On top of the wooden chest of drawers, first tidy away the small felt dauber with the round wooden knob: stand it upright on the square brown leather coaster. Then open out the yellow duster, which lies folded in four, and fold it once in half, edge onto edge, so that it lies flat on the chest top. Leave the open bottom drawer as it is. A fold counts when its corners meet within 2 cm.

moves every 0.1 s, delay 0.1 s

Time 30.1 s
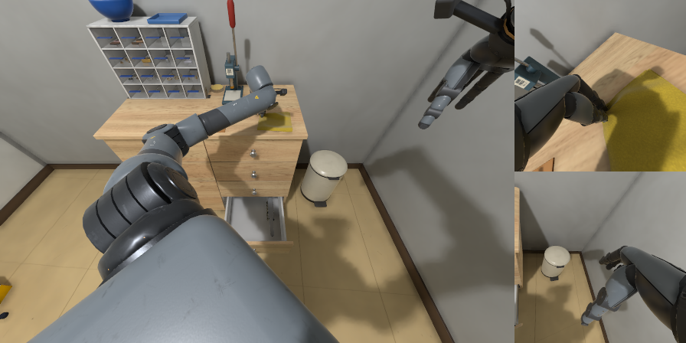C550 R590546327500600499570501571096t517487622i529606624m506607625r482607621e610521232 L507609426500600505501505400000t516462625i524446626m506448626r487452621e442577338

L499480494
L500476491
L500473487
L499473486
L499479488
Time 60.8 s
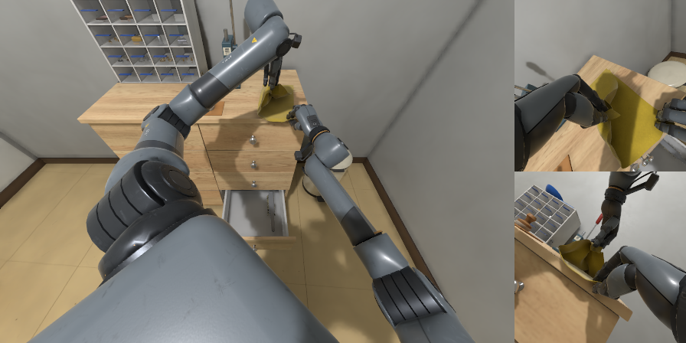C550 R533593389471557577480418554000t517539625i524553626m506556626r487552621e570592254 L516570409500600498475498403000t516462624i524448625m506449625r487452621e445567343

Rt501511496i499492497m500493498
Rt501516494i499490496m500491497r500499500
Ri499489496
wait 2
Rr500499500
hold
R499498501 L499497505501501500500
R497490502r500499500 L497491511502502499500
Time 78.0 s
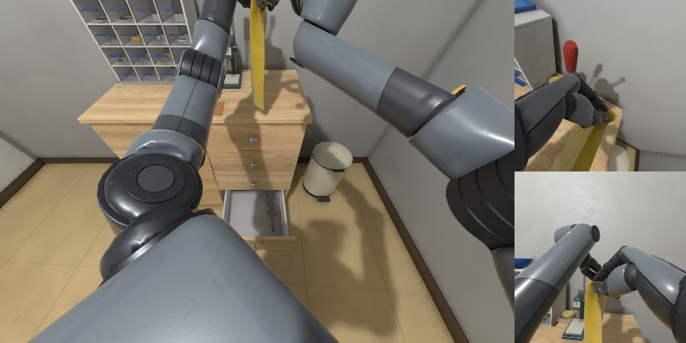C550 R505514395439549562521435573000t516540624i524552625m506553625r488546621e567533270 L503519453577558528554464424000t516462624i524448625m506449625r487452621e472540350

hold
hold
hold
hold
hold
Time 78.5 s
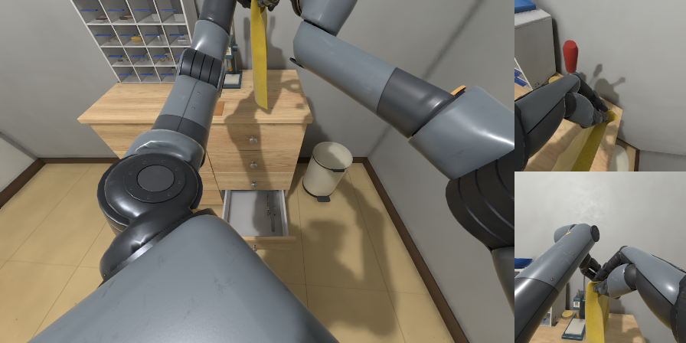C550 R505514395439549562521434572000t516540624i524552625m506553625r488546621e567533270 L503519453577558527554464424000t516462624i524448625m506449625r487452621e473540350

hold
hold
hold
hold
hold
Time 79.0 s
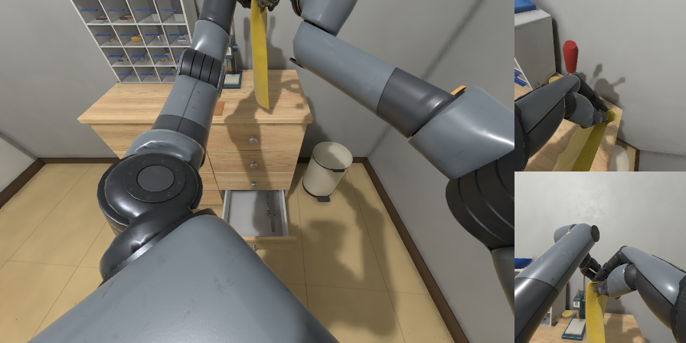C550 R505514395439549562521434572000t516540624i524552625m506553625r488546621e567533270 L503519453577558527554464424000t516462624i524448625m506449625r487452621e473540350

hold
hold
hold
hold
hold
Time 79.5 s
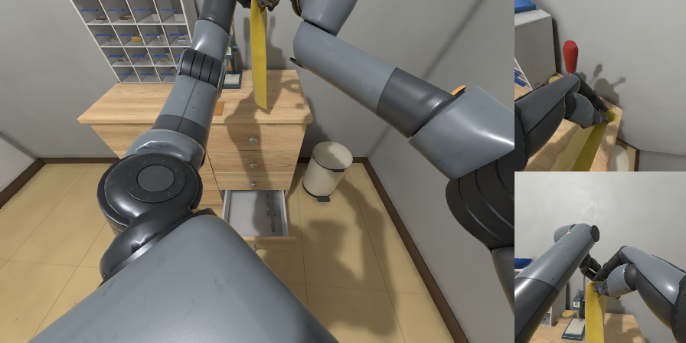C550 R505514395440549562521434572000t516540624i524552625m506553625r488546621e567533270 L503519453577558527554464424000t516462624i524448625m506449625r487452621e473540350

hold
hold
hold
hold
hold
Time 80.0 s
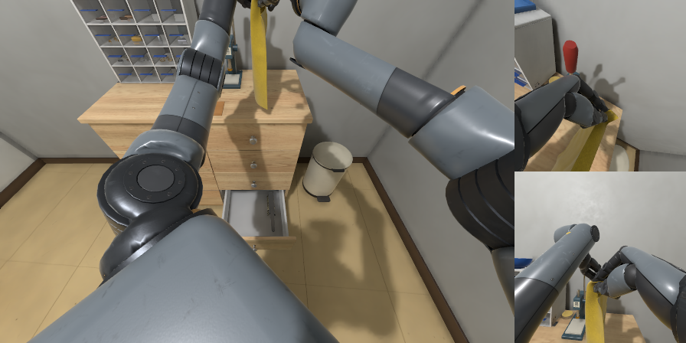C550 R505514395440549562521434572000t516540624i524552625m506553625r488546621e567533270 L503519453577558527554464424000t516462624i524448625m506449625r487452621e473540350

hold
hold
hold
hold
hold
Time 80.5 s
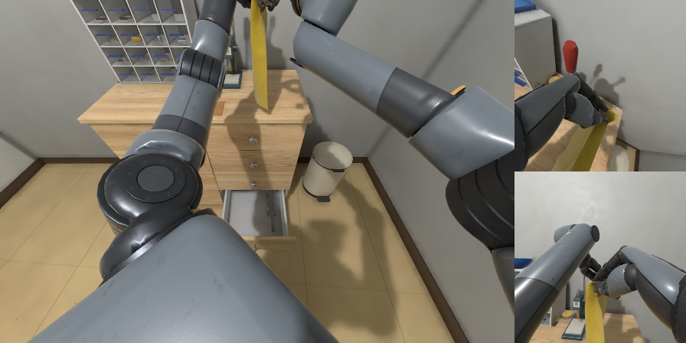C550 R505514395440549562521434572000t516540624i524552625m506553625r488546621e567533270 L503519453577558527554464424000t516462624i524448625m506449625r487452621e473540350

hold
hold
hold
hold
hold
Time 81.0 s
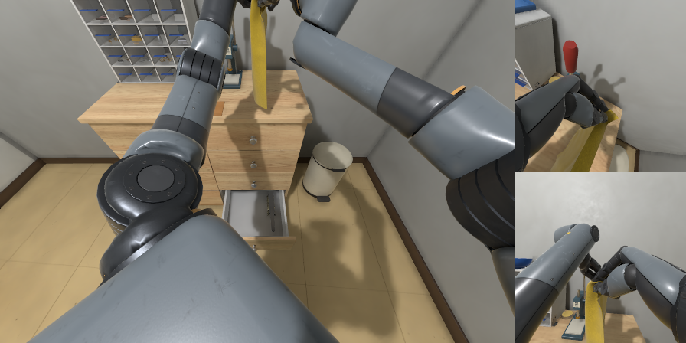C550 R505514395440549562521434572000t516540624i524552625m506553625r488546621e567533270 L503519453577558527554464424000t516462624i524448625m506449625r487452621e473540350

hold
hold
hold
hold
hold
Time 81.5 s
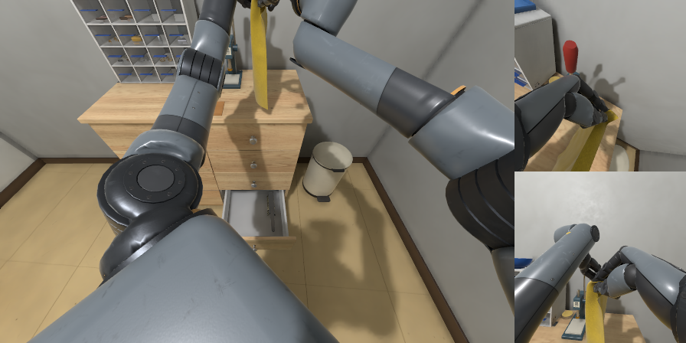C550 R505514395440549562521434572000t516540624i524552625m506553625r488546621e567533270 L503519453577558527554464424000t516462624i524448625m506449625r487452621e473540350

hold
hold
R503508499499502500500 L504508499500499500500
R507516499498504499500e508507499 L508517498
R514520500498506498500e512508497 L515522499500498499500
R520521500499508498500e513511498 L521521500500497499500
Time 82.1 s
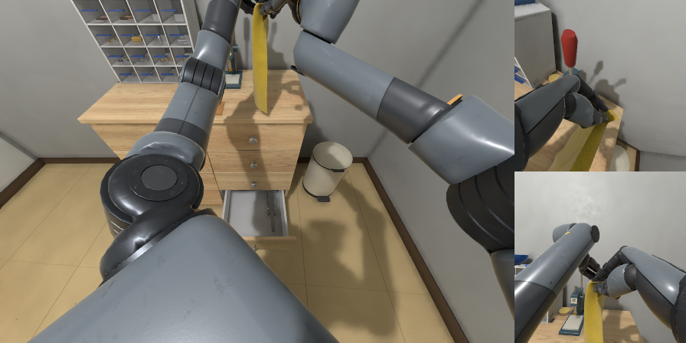C550 R509520395444552565524436573000t516540624i524552625m506553625r488546621e570536270 L507525453577557529555464425000t516462624i524448625m506449625r487452621e472547350

R524518499499509497500e515510495 L526517500
R526514499498510497500 L529513499501498500500
R526513499498510497500 L528513499501497500500
R526514500498509496500 L527515500501497499500
R525517501498508495500 L527517501501498499500
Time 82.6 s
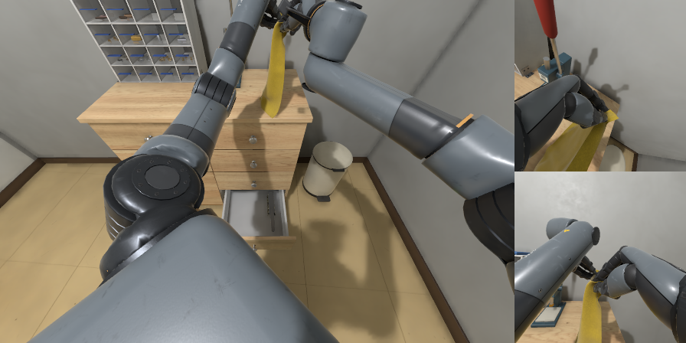C550 R525529396461557572534436569000t516540624i524552625m506553625r488546621e577539268 L523534453576556534559465427000t516462624i524448625m506449625r487452621e478553349

R524519501498506495500 L526519500501498498500e505511499
R522520501498505495500 L524521500e505512498
R522521501498505494500 L522522500501498498500
R520521501498505494500 L522523501501498498500
R520522501497505495500 L521523501500498498500
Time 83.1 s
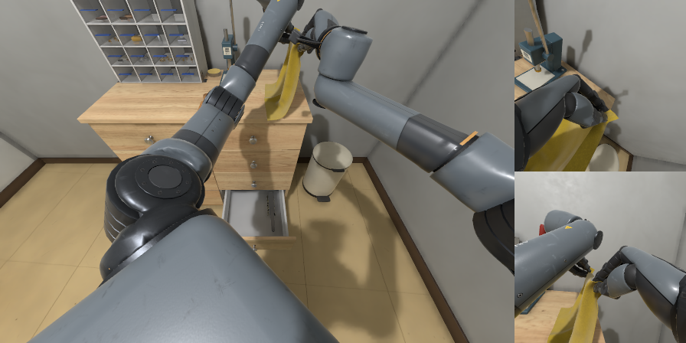C550 R536540396473562573534435568000t516540624i524552625m506553625r488546621e582543266 L534545454576553537560464429000t516462624i524448625m506449625r487452621e482561348

R518524501497504495500 L519524500
R517525500497503494500e506505498 L517526500499499498500
R515527501497503494500e504503499 L515528500499498498500
R513526501497503494500 L514527501499498498500
R511522500497502495500 L512523500499499498500
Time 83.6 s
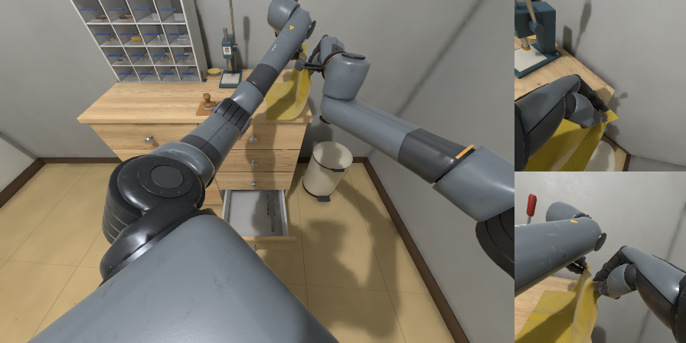C550 R545554397485569571532435569000t516540624i524552625m506553625r488546621e584546265 L544559454577551538561461431000t516462624i524448625m506449625r487452621e486567346

R508517500498502496500 L509517500
R505509500 L505509500
L502503500
hold
hold
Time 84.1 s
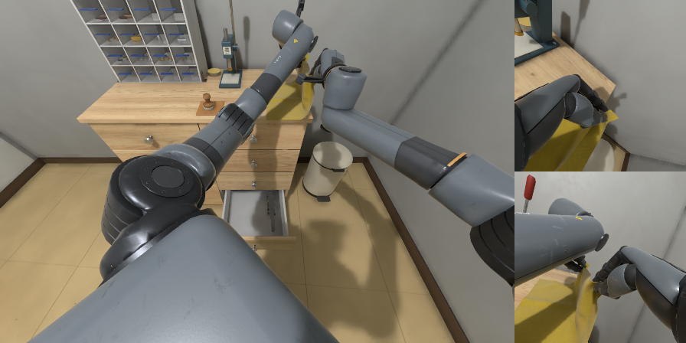C550 R548559397489570570530435570000t516540624i524552625m506553625r488546621e584548264 L546564455577551538561460431000t516462624i524448625m506449625r487452621e487569345

hold
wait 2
R493505500499499499500 L494503500499499500500
R485511501498498498500 L489507500498499501500
R480514501498498497500 L485511501497500502500
R479515501498498497500 L483513501497500502500
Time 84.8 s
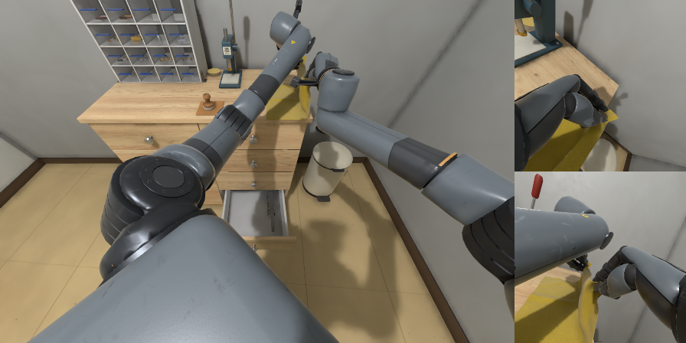C550 R542563397489572568527436572000t516540624i524552625m506553625r488546621e581549266 L542567455576553538562459433000t516462624i524448625m506449625r487452621e485570345

R478517501498498498500 L483513501497499502500
R478517501498498498500 L484513500497499502500
R478517500499498497500e488501505 L484513501497500502500
R478517500499498497500e487498506 L483514501497500502500
R479518501499498497500e486498505 L483514501497500503500
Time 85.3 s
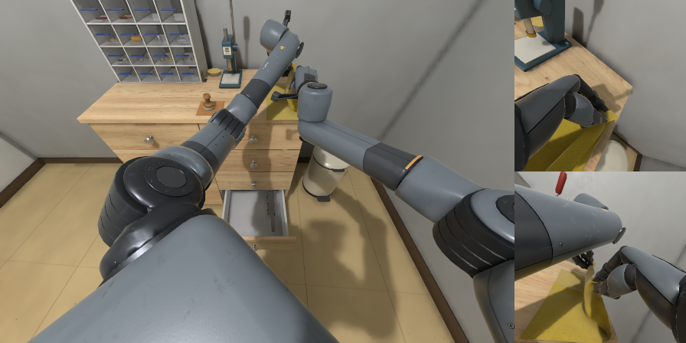C550 R529574398490575566521437575000t516540624i524552625m506553625r488546621e574551269 L532575455573558535564458436000t516462624i524448625m506449625r487452621e480573345

R480519500498498498500e487496504 L484514500496500503500
R480518500499498498500e486495505 L484514501496499503500
R480518500499498498500e484495506 L484513501497499502500
R483516500499498498500e486495504 L486511500497500502500
R486512500499499498500e487497504 L490508500498500502500
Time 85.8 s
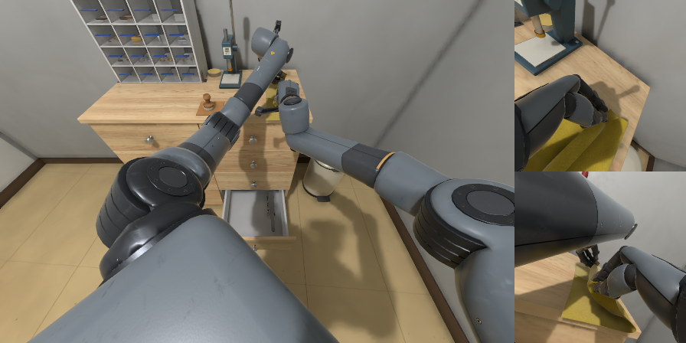C550 R519584398491576564515438577000t516540624i524552625m506553625r488546621e567549271 L524583455570564531566457439000t516462624i524448625m506449625r487452621e477574344

R492506500e492499501 L495504500
Re497500501
hold
hold
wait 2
R497502499500496499500 L497501500501501501500
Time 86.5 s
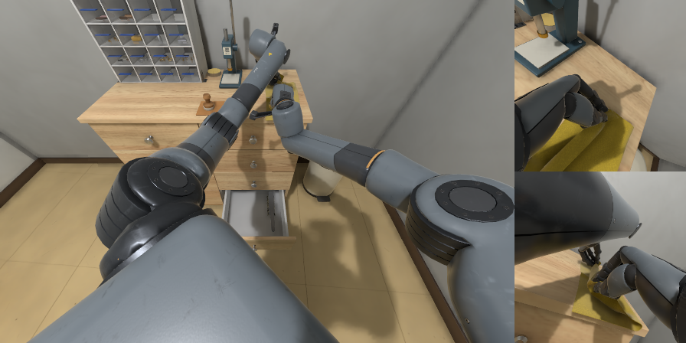C550 R518585398492577564515438577000t516540624i524552625m506553625r488546621e564549272 L523583455570564531567457439000t516462624i524448625m506449625r487452621e476575345

R495503499500493498500 L493502501501503503500
R494503499500493498500 L491503502501504503500
R494503499500494498500 L492502501501503502500
R496502500500496499500 L495501500
R499501500 L498500500501501501500
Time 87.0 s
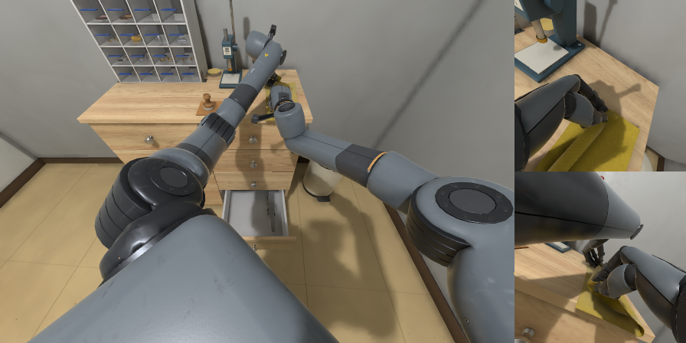C550 R515586397488577562505438578000t515540624i524552625m506553625r488546621e565550272 L520584456569566529565461435000t516462624i524448625m506449625r487452621e474575344

L500500500
L500499500500500500500
hold
Lt502493497i500503499m500499499r500496500
Lt501503499i501493500m500492500r499486501
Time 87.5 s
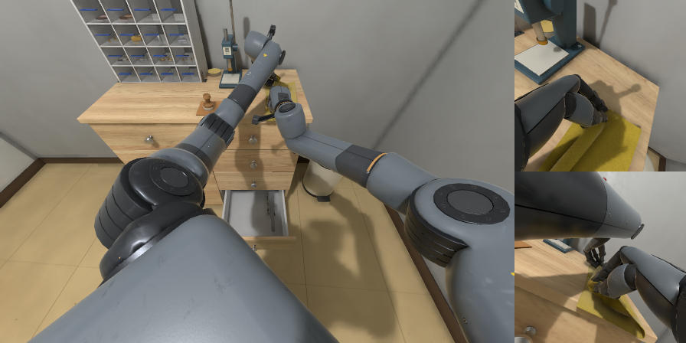C550 R515586397487577562504438578000t515540624i524552625m506553625r488546621e565550272 L519584456569567529565461435000t516462624i524448625m506448625r487452621e474575344

Lt501509499i501487500m500488499r499484500
Lt501511500i501485500m500487500r499489500
Li501491499m500492500r499492499
Lt500504500
Lr500497500
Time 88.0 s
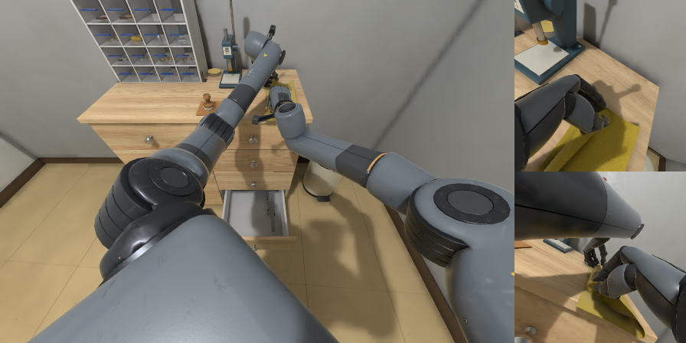C550 R515586397487577562504438578000t515540624i524552625m506553625r488546621e565550272 L519584456569566529565461435021t517472624i525434624m506435624r486435621e474575344

L500499499
L496495498
L491491496
L489489495500501501500
L490489495501503502500e488498501
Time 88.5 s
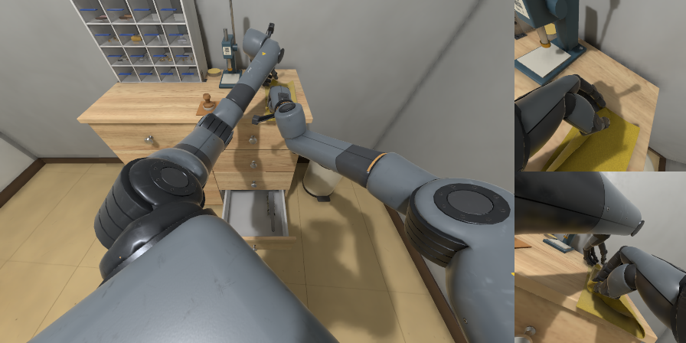C550 R515586397487577562504438578000t515540624i524552625m506553625r488546621e565550272 L516581454569567529565462434021t517472623i525434624m506434625r486434621e471576344

L492489495502506505500
L493489495503509508500
L494489495503511509500
L494488495504512510500
L494488495504513511500
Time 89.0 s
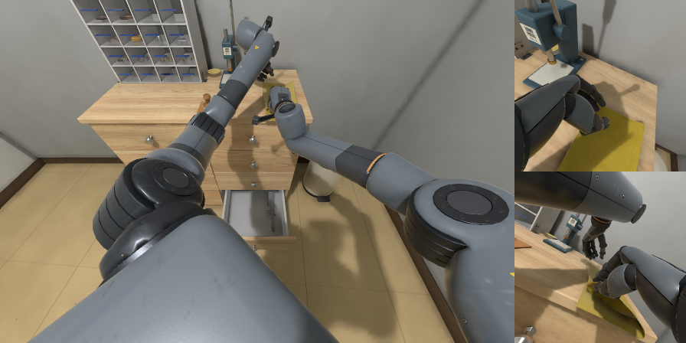C550 R515587397487577562505438578000t515540624i524552625m506553625r488546621e565551272 L512576451563575522558474422021t517472623i525434624m506434625r486434621e465574345

L494488494504513510500
L494488494503512510500
L494489495503512510500
L494489495504511510500
L495490495503510509500
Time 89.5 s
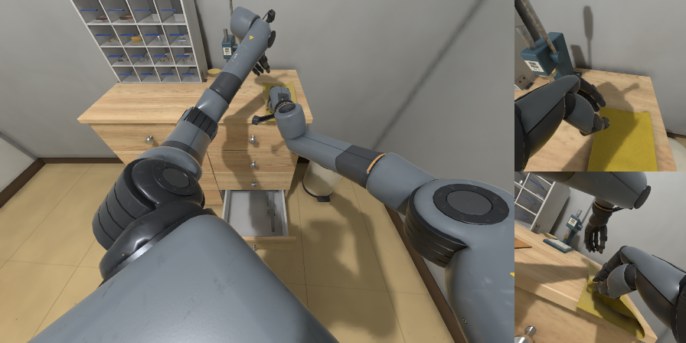C550 R515587397487577562505438578000t515540624i524552625m506553625r488546621e565551272 L509570448551585514542490410021t517472623i525434624m506434625r486434621e461570346

L496492496502508506500
L498494497502506504500
hold
hold
hold
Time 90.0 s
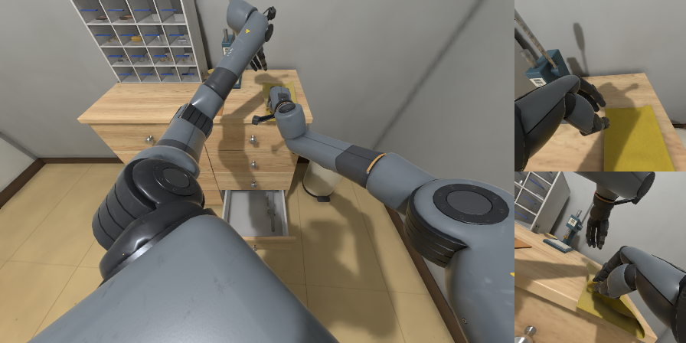C550 R515587397487577562504438578000t515540624i524552625m506553625r488546621e565551272 L507568447546588512534495406021t517472623i525434624m506434625r486434621e459569346

R503499498500502499500
R507499496499504497500
R509499496498505497500e503488500
R508500496498505497500e501488501
hold
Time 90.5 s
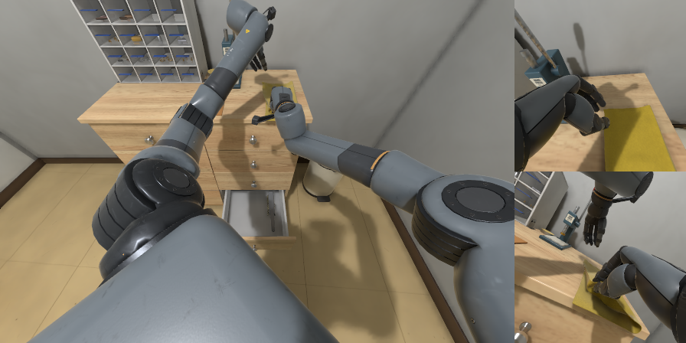C550 R518586396493578562507439579000t515540624i524552625m506553625r488546621e566546271 L507568447546588512534495406021t517472623i525434624m506434625r486434621e459569346

L499500500
hold
hold
hold
hold
Re502506498
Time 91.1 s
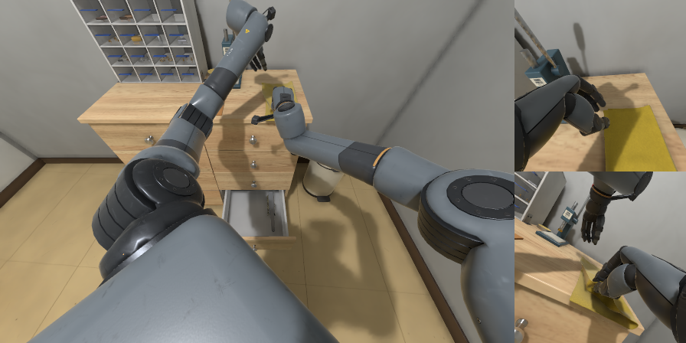C550 R519587396495579561507439579000t515540624i524552625m506553625r488546621e566546271 L507568447546588512534495406021t517472623i525434624m506434625r486434621e459569346

R501500500e503513499
R500501501e501513498
R497501502500498500500e498505499
R494500503500496500500e495500502
R493500504500495499500
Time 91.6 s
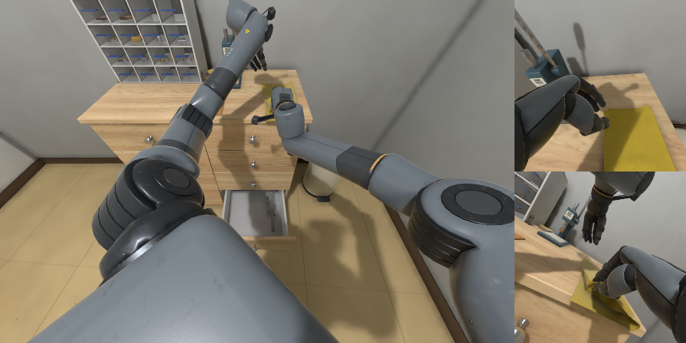C550 R517587397493579561504439579000t515540624i524552625m506553625r488546621e566550271 L507568447546588512534495406021t517472623i525434624m506434625r486434621e459569346

R495501503500496500500
R498500501500498500500
hold
hold
R500500500
L501500500500501501500t500505500i500495500m500495500r500495500
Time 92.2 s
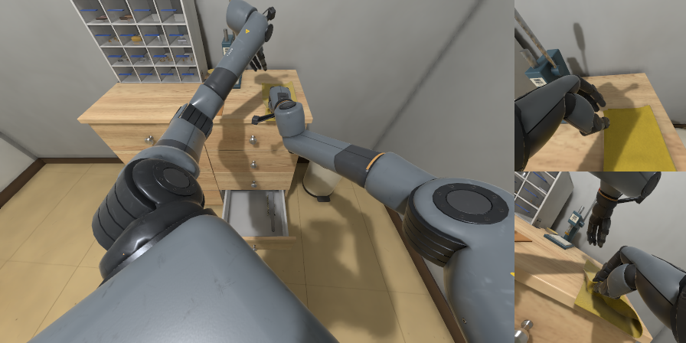C550 R516587397492579561502439579000t515540624i524552625m506553625r488546621e564550272 L507568447546588512534495406021t517472623i525434624m506434625r486434621e459569346

L504502500500504503500t500511500i501490500m500489500r499490500
L508505500500507505500t500516500i501485501m500485500r499489500
L512508500501510508500t500514500i501487501m500486500r499488500
L514510500501512510500r499491500
L515511500501514511500
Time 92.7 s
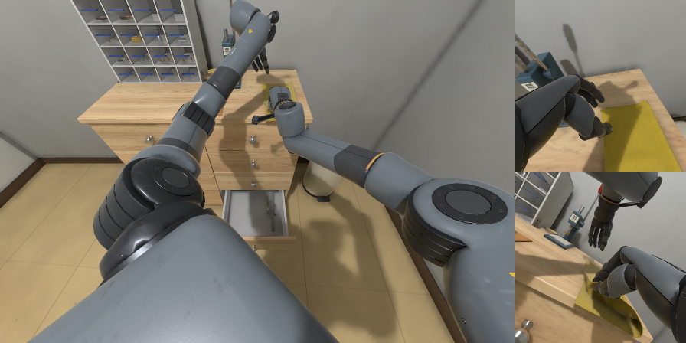C550 R516587397492579561502439579000t515540624i524552625m506553625r488546621e564551272 L511571447538592507523498403052t517487623i527419625m506419625r485421621e462567347

L516510500501514512500
L517511500501514512500
L517512500501514511500r500499500
L516512500501514511500
L516511500501514511500
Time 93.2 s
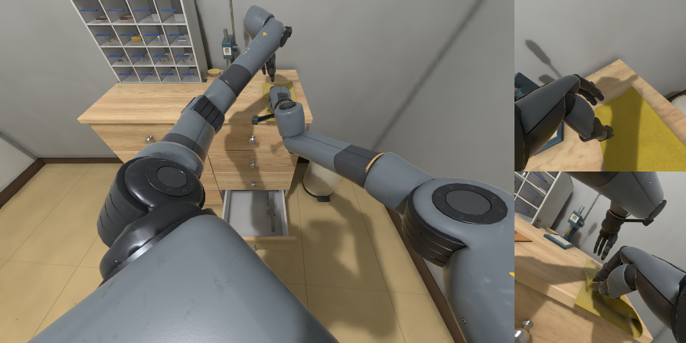C550 R516587397492579561502439579000t515540624i524552625m506553625r488546621e564551272 L518578447518598501497501400057t517490623i527417625m506416625r484417621e470564348

L516511500501514511500
L514511500501512510500
L511513500501509507500
L509515499501505504500
L507516499
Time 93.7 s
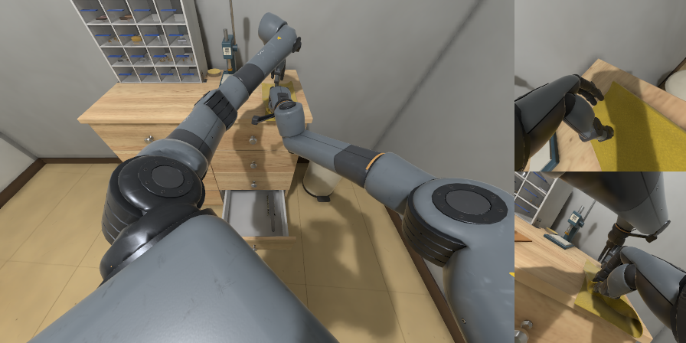C550 R516587397492579561502439579000t515540624i524552625m506553625r488546621e564551272 L525584447500600500475500403057t517490623i527417625m506416625r484416621e477562348

L505515500
L502508500
hold
hold
hold
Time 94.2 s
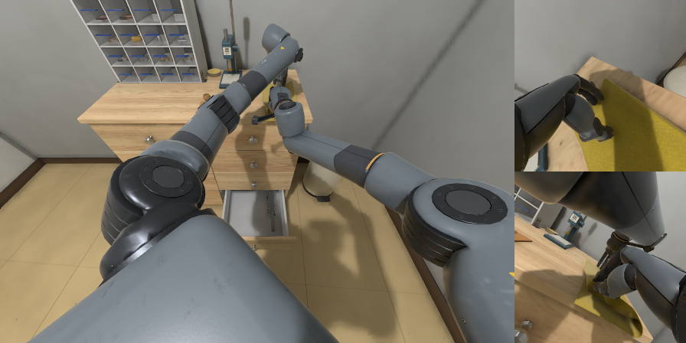C550 R516587397492579561502439579000t515540624i524552625m506553625r488546621e564551272 L527589447500600500475500403057t517490623i527417625m506416625r484416621e477564348

hold
L500500500
hold
L500501500
hold
L500501500
L500501499
L500501499
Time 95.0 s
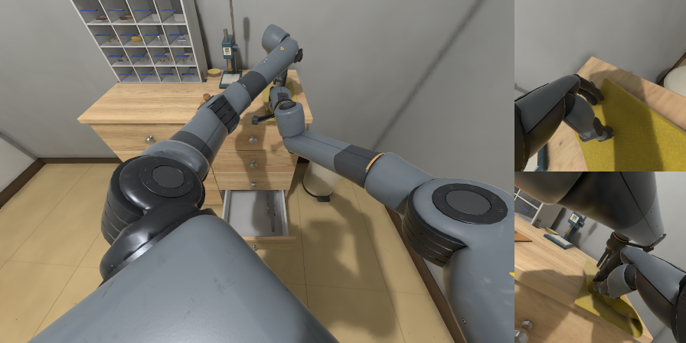C550 R516587397492579561502439579000t515540624i524552625m506553625r488546621e564551272 L527590447500600500475500403057t517490623i527417625m506416625r484416621e477564348

L500501500
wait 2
L503501500500501500500i500499499
L505501501500502500500
L507501502499503500500
L507501502499503500500
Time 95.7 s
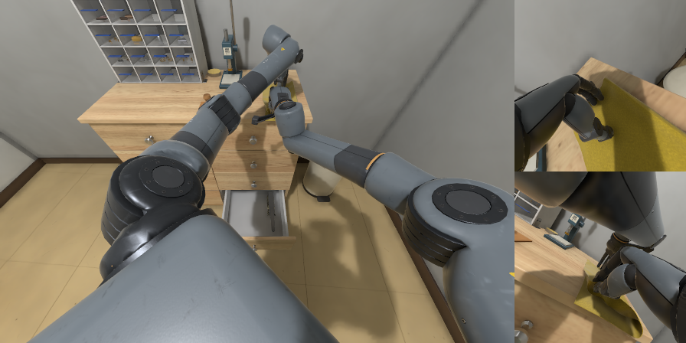C550 R516587397492579561502439579000t515540624i524552625m506553625r488546621e564551272 L528590448500600500472500404057t517490623i527416624m506417624r484416621e480563348

L506501501500502500500
L505501501500502500500
L504501501i500500501
L502501501m500499501
hold
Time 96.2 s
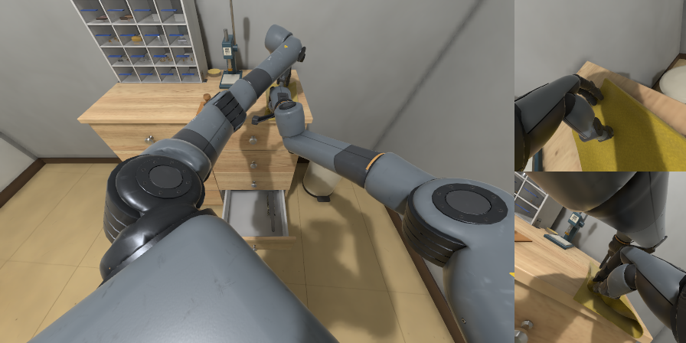C550 R516587397492579561502439579000t515540624i524552625m506553625r488546621e564551272 L531590449500600500470500405057t517490623i527416625m506417624r484416621e482561348

hold
hold
L499491499502502499500t500495500i500504499m500505500r500505500
L497482499504505498500i499509500
L491481499506507498500t500495500i500504500m500505500r500505500
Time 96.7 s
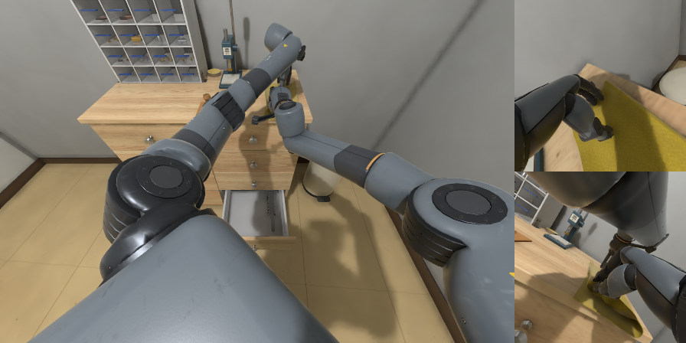C550 R516587397492579561502439579000t515540624i524552625m506553625r488546621e564551272 L530585448502600504465505406048t517486623i526422625m506421625r484420621e479562348

L487485499509510498500t500496500i500505500m500505500r500505500
L482492499511512498500t500496500i500503500m500505500r500505500
L480496499512513497500t500496500
L479498499512513497500t500501500i500501500m500501500
L479498499512514498500t500496500i500503500m500502500
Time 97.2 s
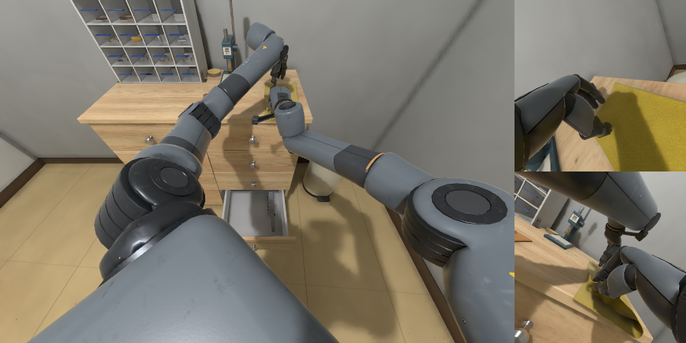C550 R516587397492579561502439579000t515540624i524552625m506553625r488546621e564551272 L521582448508597522447523418039t517482623i526426625m506426625r485425621e461570346

L479498499513514498500t500499500i500501500m500500499
L479498499513513498500t500497500i500502500m500501500
L479499499511513498500t500499500i500499500m500499500
L481500499510512498500
L486499499508509498500
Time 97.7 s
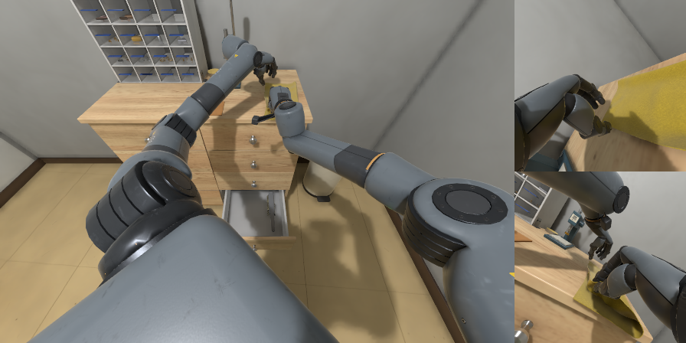C550 R516587397492579561502439579000t515540624i524552625m506553625r488546621e564551272 L510581448519589542429542443037t517480623i526427625m506426625r485426621e445574340

L490500500506506499500
L495499500
hold
hold
hold
R503493502502499502500e503498499
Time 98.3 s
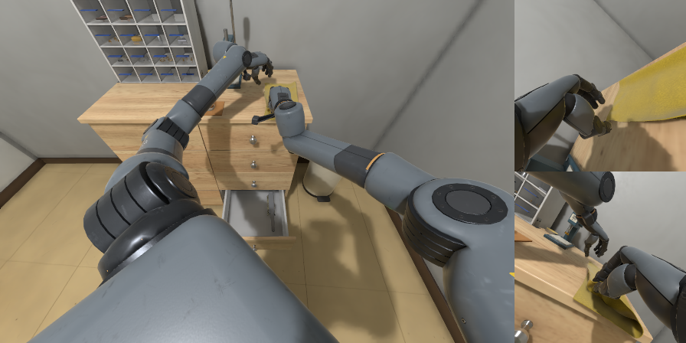C550 R516587397492579561502439579000t515540624i524552625m506553625r488546621e564551272 L509581449522587544427545448037t517480623i526426625m506426625r485426621e442574339

R507487503503499504500e506495499
R510483504504499506500e508497498 L500500500500501500500
R511481504504498507500e509498498
R510483504504499507500e507497498
R508487503503499505500e505496498
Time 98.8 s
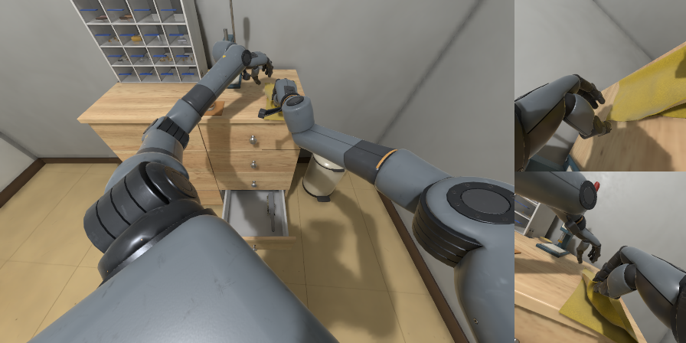C550 R520578400482573566507434575000t515540624i524552625m506553625r488546621e568548271 L508581449522587544427545448037t517480623i526426625m506426625r485426621e443574339

R504493501
R502497500501500501500
hold
R500500500
hold
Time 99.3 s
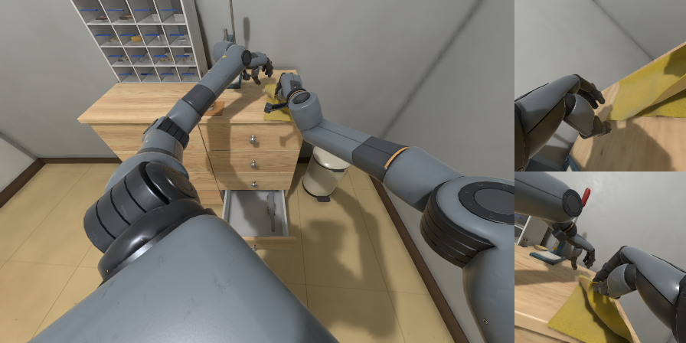C550 R521576400480572567508433574000t515540624i524552625m506553625r488546621e569548271 L508581449522587544427544448037t517480623i526426625m506426625r485426621e443574339

hold
L501502494499501498500
L502504487498504496500
L502507480496506493500
L503508477495508492500
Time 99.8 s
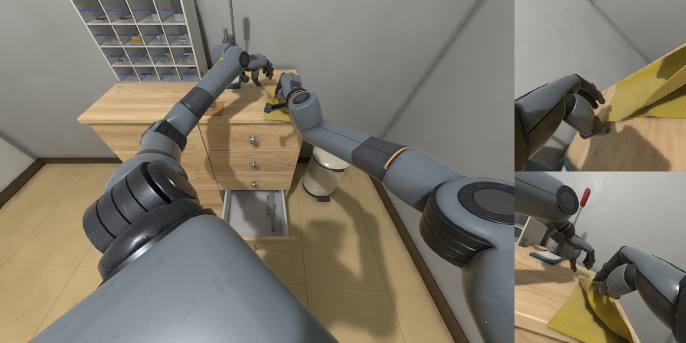C550 R521576400480572567508433574000t515540624i524552625m506553625r488546621e569548271 L509583443529587540427547450037t517480623i526426625m506426625r485426621e439577337

L506508481495507493500
L509506487496505495500
L513504493
L516502499
L517501506
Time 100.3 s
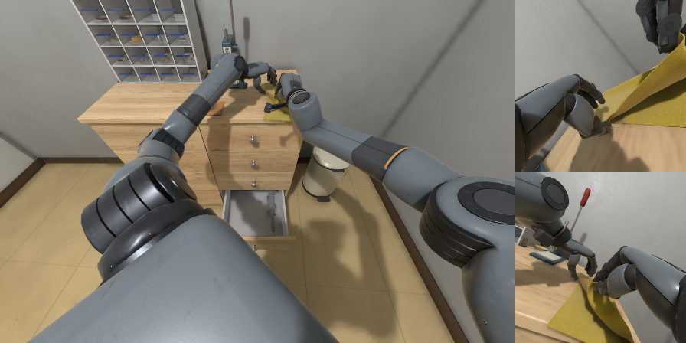C550 R521576400480572567508433574000t515540624i524552625m506553625r488546621e569548271 L516586437538586533427550454037t517480623i526426625m506426625r485426621e440580335

L514500512
L509500516
L505500518
L503500520
L503500520
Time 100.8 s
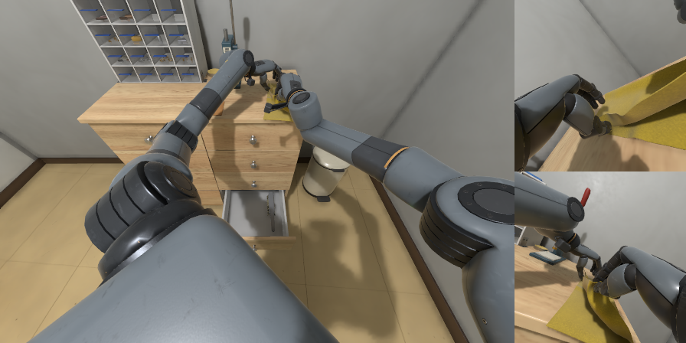C550 R521576400480572567508433574000t515540624i524552625m506553625r488546621e569548271 L520586446538586533427550453037t517480623i526426625m506426625r485426621e450577341

L503499520
L503499519
L503499518
L503500515
L502500509500501500500
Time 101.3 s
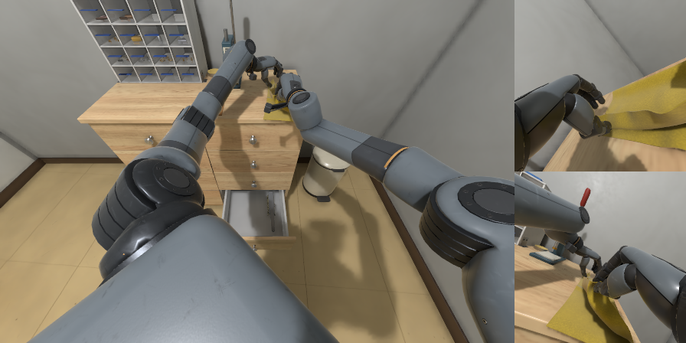C550 R521576400480572567508433574000t515540624i524552625m506553625r488546621e569548271 L521586457539586533427550453037t517480623i526426625m506426625r485426621e463569346

hold
hold
hold
hold
hold
